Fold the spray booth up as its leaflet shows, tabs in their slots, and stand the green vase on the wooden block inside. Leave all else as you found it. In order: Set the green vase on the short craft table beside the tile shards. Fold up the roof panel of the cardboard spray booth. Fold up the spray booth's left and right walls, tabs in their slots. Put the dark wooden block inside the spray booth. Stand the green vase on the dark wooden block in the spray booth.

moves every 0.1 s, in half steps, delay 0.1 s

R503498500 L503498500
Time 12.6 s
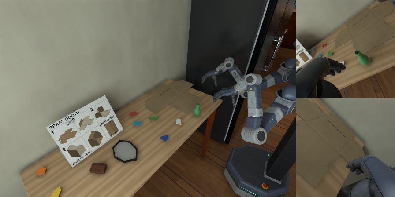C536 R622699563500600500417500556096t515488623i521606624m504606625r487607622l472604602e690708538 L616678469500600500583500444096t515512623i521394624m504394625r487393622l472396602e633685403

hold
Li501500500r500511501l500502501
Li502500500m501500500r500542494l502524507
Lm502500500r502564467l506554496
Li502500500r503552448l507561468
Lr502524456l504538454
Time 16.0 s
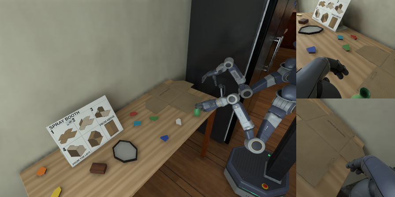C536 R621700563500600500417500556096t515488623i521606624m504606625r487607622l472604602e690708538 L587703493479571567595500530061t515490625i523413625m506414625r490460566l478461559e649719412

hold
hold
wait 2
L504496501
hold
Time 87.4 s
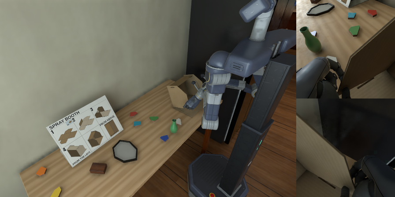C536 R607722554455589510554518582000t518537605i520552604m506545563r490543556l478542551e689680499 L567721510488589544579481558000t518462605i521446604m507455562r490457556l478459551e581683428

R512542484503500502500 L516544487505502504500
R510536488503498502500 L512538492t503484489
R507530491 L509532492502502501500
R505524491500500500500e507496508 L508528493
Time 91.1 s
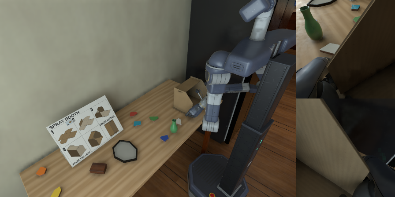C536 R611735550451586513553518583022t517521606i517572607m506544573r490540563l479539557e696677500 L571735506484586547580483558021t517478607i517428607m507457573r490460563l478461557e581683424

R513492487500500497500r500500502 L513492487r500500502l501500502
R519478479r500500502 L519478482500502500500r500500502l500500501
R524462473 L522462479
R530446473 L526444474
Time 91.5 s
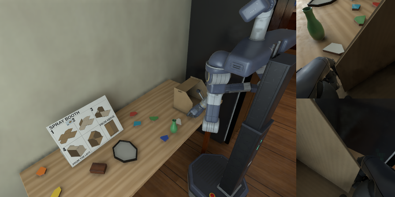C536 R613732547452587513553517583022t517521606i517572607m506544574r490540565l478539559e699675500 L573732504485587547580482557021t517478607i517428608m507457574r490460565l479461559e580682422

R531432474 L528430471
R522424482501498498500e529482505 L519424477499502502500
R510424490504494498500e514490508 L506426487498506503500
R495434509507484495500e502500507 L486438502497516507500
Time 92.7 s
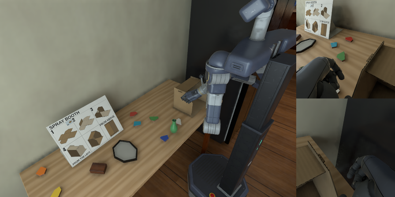C536 R611695558460591512516494598022t517521606i517572607m506544574r490540566l478539559e699676502 L562697507488589543598504520021t517478607i517428608m507457574r490460566l478461559e581681418

R474452546517470491500 L451464522493530515500
R474452546516470490500 L451462522493532515500
R473454543517470488500 L450458524493532515500
R473454540517470488500 L450460524492530517500
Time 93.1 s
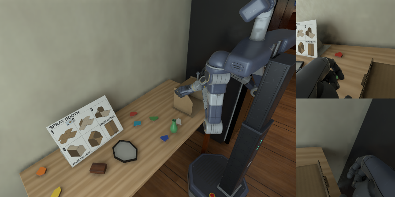C536 R605685568464592515493481598022t517521606i517572607m506544574r490540566l478539559e686681501 L551689512488591541599515496021t517478607i517428608m507457574r490460566l478461559e582682419

R473454540517470488500 L451462522492530517500
R472456542516468490500 L451462522493532515500
R472456542516468490500 L452458525493532515500
R472454542517470488500e374484507 L453458524493530515500
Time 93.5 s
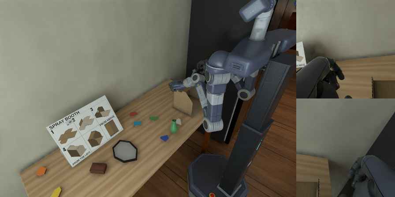C536 R599675578468593518468472591022t517521606i517572607m506544574r490540566l478539559e663684498 L540681518487592538592525471021t517478607i517428608m507457574r490460566l478461559e584683425

R473452543517470488500 L454460522492530517500
R475452541517470488500 L451460522490532515500
R476454542519470489500 L450460524492532514500
R478460537515474491500 L452460525493532515500
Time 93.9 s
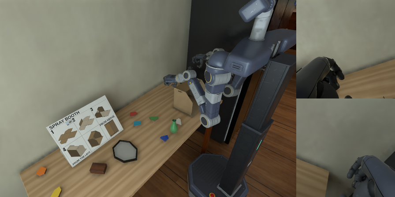C536 R592665588472593522446466577022t517521606i517572607m506544574r490540566l478539559e638679503 L528672523485592535580532449021t517478607i517428608m507457574r490460566l478461559e583684438

R485468529511480493500 L452462525492530517500
R493480515508488496500 L453462524492530517500
L454460525493530515500
L461466520493526512500
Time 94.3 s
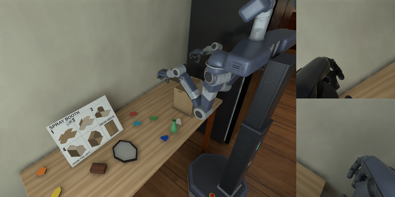C536 R589658595473593526433463564022t517521606i517572607m506544574r490540566l478539559e628673512 L517664530483593533561536430021t517478607i517428608m507457574r490460566l478461559e577682454

L470476515494520511500
L484486507498512506500
hold
L501498498
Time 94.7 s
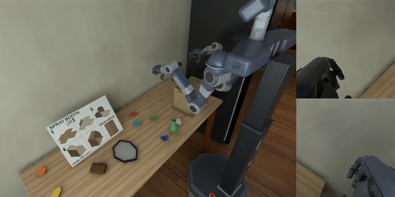C536 R589658595473593526433462564022t517521606i517572607m506544574r490540566l478539559e628674512 L510658533481593532547537420021t517478607i517428608m507457574r490460566l478461559e570678463

hold
hold
hold
L502498497
R502498497 L505498497
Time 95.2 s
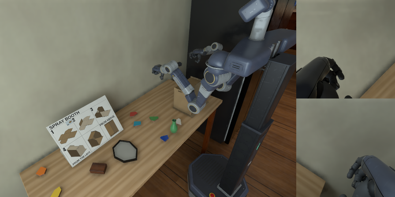C536 R589658595473593526433462564022t517521606i517572607m506544574r490540566l478539559e628674511 L510658533481593532547537420021t517478607i517428608m507457574r490460566l478461559e569678463

R504498495
hold
hold
hold
B500501500
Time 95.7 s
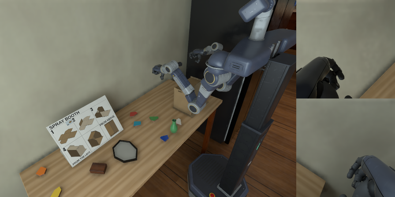C536 R589658594473593526433462564022t517521606i517572607m506544574r490540566l478539559e629674511 L510658533481593532547537420021t517478607i517428608m507457574r490460566l478461559e570678463

B499506501
B499514503
R498498493500500500500 B498523504
B497532506
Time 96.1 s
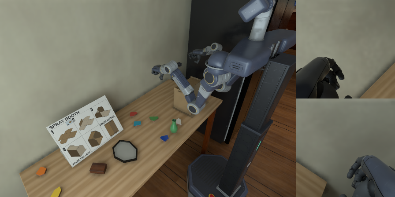C536 R586659592472593526433462564022t517521606i517572607m506544574r490540566l478539559e626674509 L508658531481593532547537420021t517478607i517428608m507457574r490460566l478461559e568678461

B496539507
R495496493 L496500492 B496546508
B495551509
B494556510
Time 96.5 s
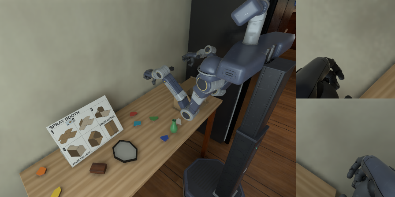C536 R569658577472593525431462562022t517521606i517572607m506544574r490540566l478539559e613674498 L492658514480593532549537421021t517478607i517428608m507457574r490460566l478461559e555678448

B494560511
R501498496 B494563512
B493564512
B493565512
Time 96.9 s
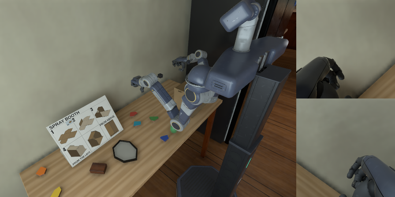C536 R545658556471593524429462560022t517521606i517572607m506544574r490540566l478539559e593674479 L471658490479593531552537423021t517478607i517428608m507457574r490460566l478461559e537678427

B494564512
B494562511
B494560511
B495556510
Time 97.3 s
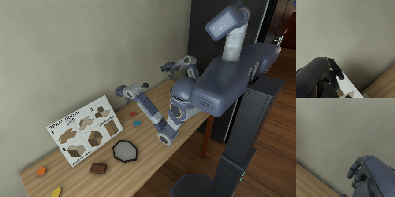C536 R521658533471593523427462557022t517521606i517572607m506544574r490540566l478539559e572674457 L449658464478593530555537425021t517478607i517428608m507457574r490460566l478461559e518678404

B495551509
B495545508
B496538507
B497530506
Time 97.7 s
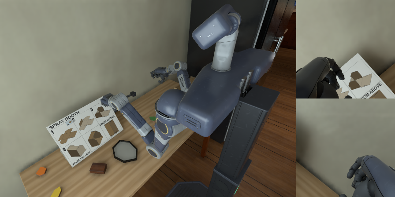C536 R503658514470593523426462555022t517521606i517572607m506544574r490540566l478539559e555674439 L433658444478593530557537427021t517478607i517428608m507457574r490460566l478461559e503678384

B498523504
B499515503
hold
hold
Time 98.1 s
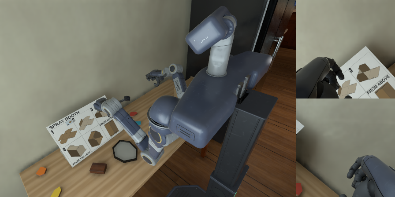C536 R496658507470593522425462554022t517521606i517572607m506544574r490540566l478539559e547674431 L427658436477593530558537427021t517478607i517428608m507457574r490460566l478461559e496678375

hold
hold
hold
hold
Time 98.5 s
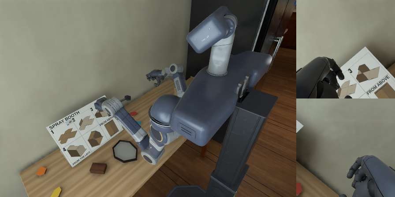C536 R497658508469593522425462555022t517521606i517572607m506544574r490540566l478539559e547674431 L428658437477593529558537427021t517478607i517428608m507457574r490460566l478461559e496678375

L494512482498508499500
L489528466494516498500
L483544451491522498500
L479554440490526497500
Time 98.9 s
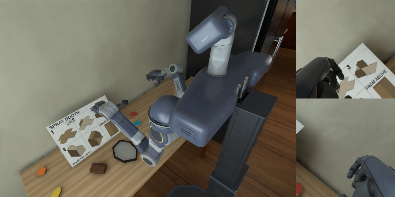C536 R497658507470593522425462554022t517521606i517572607m506544574r490540566l478539559e547674431 L426662431480594528552535422021t517478607i517428608m507457574r490460566l478461559e495679373

L478556434490530497500
L477556433490530497500
L474556433490530497500
L473558435487530497500
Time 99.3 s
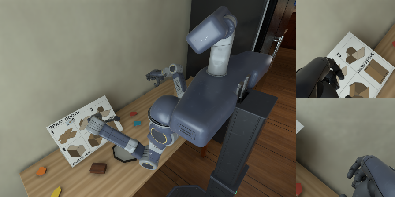C536 R497658507470593522425462554022t517521606i517572607m506544574r490540566l478539559e547674431 L421675417488596524534527410021t517478607i517428608m507457574r490460566l478461559e493679369

L474558436487530497500
L477556436490530497500
L477554433490530497500
L477554433487530497500
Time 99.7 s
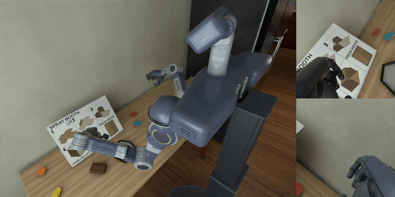C536 R497658507470593522425462554022t517521606i517572607m506544574r490540566l478539559e547674431 L415688403496598518513518403021t517478607i517428608m507457574r490460566l478461559e485677367

L476554437487530497500
L480558445488528498500
L488566473493520499500
L496570499496510499500
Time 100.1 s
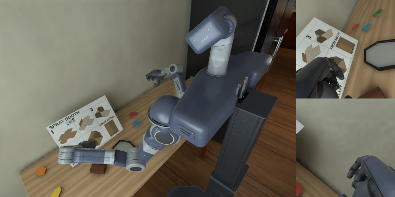C536 R497658507470593522425462554022t517521606i517572607m506544574r490540566l478539559e547674431 L410702390501599510492510401021t517478607i517428608m507457574r490460566l478461559e476674363

L502562514
L506548515
L507526511
hold
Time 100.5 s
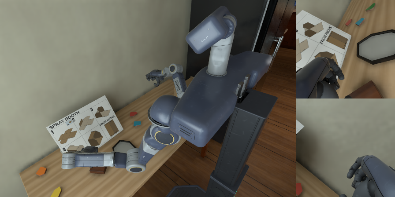C536 R497658507470593522425462554022t517521606i517572607m506544574r490540566l478539559e547674431 L410714392502600509489509401021t517478607i517428608m507457574r490460566l478461559e477674362

hold
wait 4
L503496500
hold
hold
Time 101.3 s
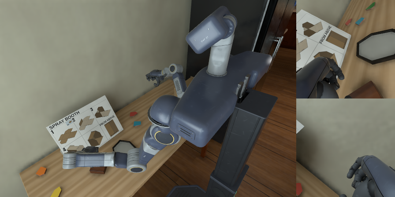C536 R497658507470593522425462554022t517521606i517572607m506544574r490540566l478539559e547674431 L410714392501600509489509401021t517478607i517428608m507457574r490460566l478461559e477675362

hold
Lt500501501i500499502m500500501
Lt501505508i500492510m499499512
Lt501516516i501480516m498490532
Lt501526516i505472514m499462547
Lt498528508i507477506m501441538
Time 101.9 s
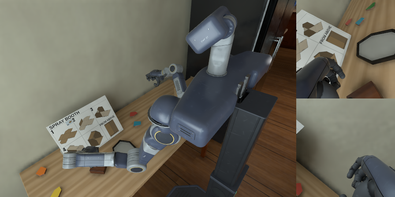C536 R497658507470593522425462554022t517521606i517572607m506544574r490540566l478539559e547674431 L410714392501600509489509401033t518484615i516418619m506456588r490460566l478461559e477675362

Li506491501m502455519
Li503496499m501474502
Lm500489499
hold
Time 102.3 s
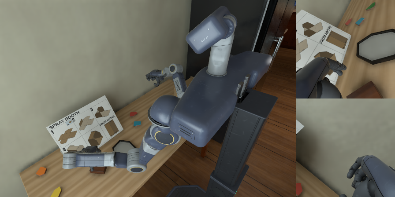C536 R497658507470593522425462554022t517521606i517572607m506544574r490540566l478539559e547674431 L410714392501600509489509401096t516512623i523397625m506401626r490460566l478461559e477675362

L503508500t499498501i500502501m500499500
L501524498t500492502i500506502m500505500r500500499l500500499
L501540498t500496501i500504501m500505500r500500501l501500500
L498550499t500494502i500504501r500500501
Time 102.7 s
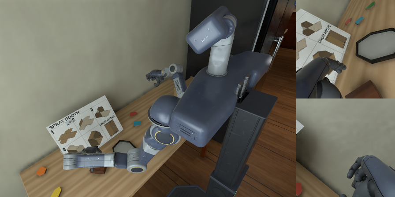C536 R497658507470593522425462554022t517521606i517572607m506544574r490540566l478539559e547674431 L410717392501600509489509401096t515510624i523397625m506397625r490460565l478461559e478675362

L498554499t500485503i500507502m500507501r500500498l501499498
L501550498t500499500i500496499m500501500r501500500l500499500
L504540498t500492501i500498499m500505500r500500498l500500499
L504528498499498502500t500508498i500495498m500496499r500500501l500500502
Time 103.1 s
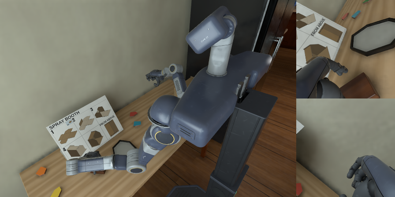C536 R497658507470593522425462554022t517521606i517572607m506544574r490540566l478539559e547674431 L409729392502600509489509401080t515499626i523404627m506403626r490460565l479461558e477674361

L503516500t500501500i500498500m500501500l500500501
L503506500t500508498m500496500l500500501
Lr500500501
hold
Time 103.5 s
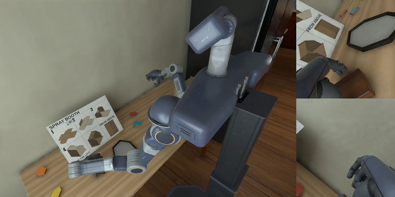C536 R497658507470593522425462554022t517521606i517572607m506544574r490540566l478539559e547674431 L410733392501600508490509401088t515503625i523399626m506402626r490460566l479461559e477675361

hold
Lt500493500i500507500m500508500
Lt500488500i500511500m500511500
Lt500489500m500511500
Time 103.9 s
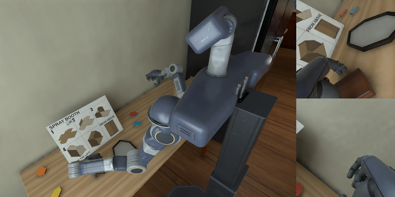C536 R497658507470593522425462554022t517521606i517572607m506544574r490540566l478539559e547674431 L409733392501600508490509401089t515505625i523401626m506401626r490460566l479461560e477675361

Lt499490500i501509500m500512500
Lt499489500i500509500m500512500
Lt500489500i500510500m500512500
Lt500502500i500510500m500511500
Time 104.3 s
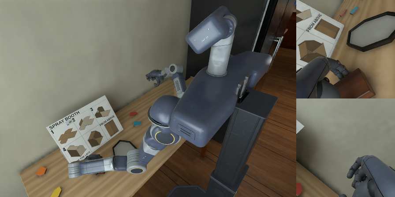C536 R497658507470593522425462554022t517521606i517572607m506544574r490540566l478539559e547674431 L409733392501600508490509401060t515491625i524415626m506417626r490460566l479461560e477675361

Lt500502500m500501500
Lt501488498i500503499m500505498r500500499l500500499
Lt502471495i499506498m500508497r500500497l500500497
Lt503463491i499512497m500514495l501500497
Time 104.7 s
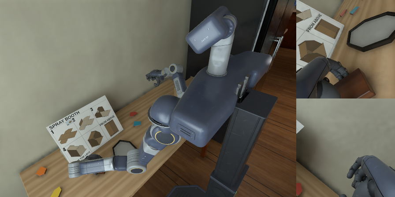C536 R497658507470593522425462554022t517521606i517572607m506544574r490540566l478539559e547674431 L409733392501600508490509401052t515490625i524423626m506423626r490460566l479461559e477675361

Lt502467492i499515497m500516495r500500497
Lt502465491i498519496m500520494r500500497l501499498
Ll500500498
Li498518497r500500497l500500498
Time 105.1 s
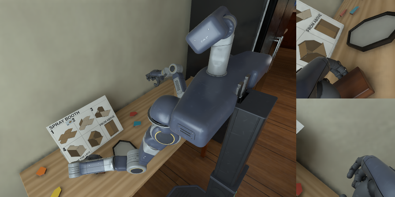C536 R497658507470593522425462554022t517521606i517572607m506544574r490540566l478539559e547674431 L409733392501600508490509401049t515486624i524422625m507422625r490460562l479460556e477675361

Lm499519495r500500497l500500498
hold
L503490500r500499497l500499498
L503478500
L503458500
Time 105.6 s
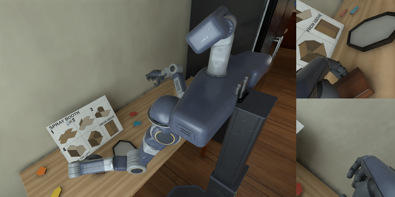C536 R497658507470593522425462554022t517521606i517572607m506544574r490540566l478539559e547674431 L409733392501600508490509401049t515486624i523422625m506422625r490460558l479460553e477675361

L506432499t502464491i499517497r499499499l500499499
L509416505500498500500
L513416513500494500500
L520426523500484500500r500498499
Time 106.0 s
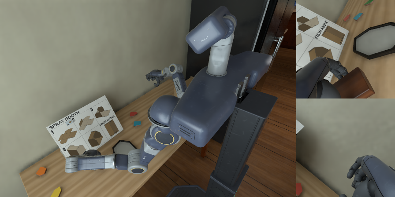C536 R497658507470593522425462554022t517521606i517572607m506544574r490540566l478539559e547674431 L410719392501600508491508401049t515486624i524423625m506422625r490458557l478459552e479675362

L528440535501474498500
L533450542501468498500
L533454545500466500500
L534452547500464500500
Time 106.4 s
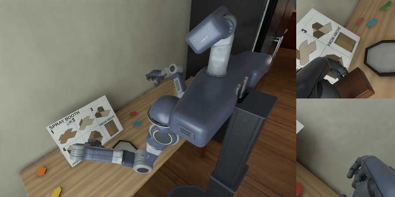C536 R497658507470593522425462554022t517521606i517572607m506544574r490540566l478539559e547674431 L415706399500600509508509401049t515486624i524423625m506422625r490457556l478458551e486678364

L534450547500464500500
L532450546500466500500
L533452545502466501500
L535452546502466501500
